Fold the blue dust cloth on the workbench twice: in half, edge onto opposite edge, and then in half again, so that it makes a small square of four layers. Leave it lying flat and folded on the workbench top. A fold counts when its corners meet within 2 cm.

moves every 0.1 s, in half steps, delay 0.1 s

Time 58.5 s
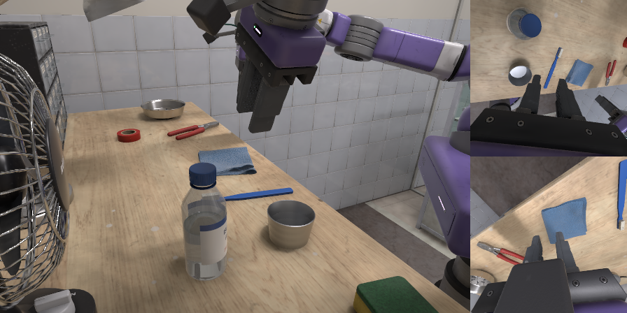C524 R509545428491600499507499400026e580510457 L510528347482591538462458582028e593457318

done
